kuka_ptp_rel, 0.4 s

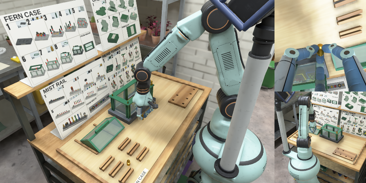R joints -23 13 124 -2 40 -17, 358 149 143, 0 1 -100, 75 66 0, 8, tips 0 -12 146, 11 6 146, -10 5 146. Torso joints 321. Base. Camera -25 793 810, 44 -69 -57, -84 -54 0

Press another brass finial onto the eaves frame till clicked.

PTP_REL {A1 7.22, A2 3.51, A3 -15.08, A4 1.00, A5 11.39, A6 -8.16}
GRIP(15.0)
SET_thumb({thumb_x 0.0, thumb_y 2.7, thumb_z -2.1})
SET_index({index_x -3.7, index_y -2.1, index_z -4.1})
SET_middle({middle_x 3.0, middle_y -1.6, middle_z -3.1})
